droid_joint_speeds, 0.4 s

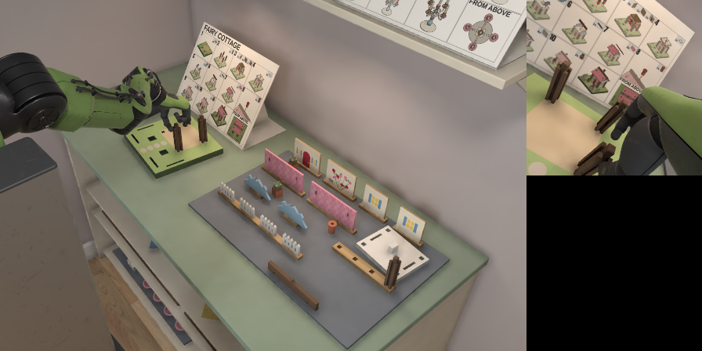R joints 29 43 38 -66 80, 425 -679 939, 1 -2 -100, -20 -98 2, 20, tips 15 23 124, 15 71 126, 7 44 72, -10 40 66. Torso joints 874. Base. Camera -725 57 1859, 55 -53 -64, -69 -72 1

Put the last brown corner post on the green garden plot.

[-0.07, 0.08, 0.33, -0.31, -0.09, 0.73, 0.000, -0.010, 0.000, 0.001, 0.011, 0.000, -0.002, 0.000, 0.004, 0.000, 0.000, 0.000, 0.000, 0.000, 0.000, 0.000]
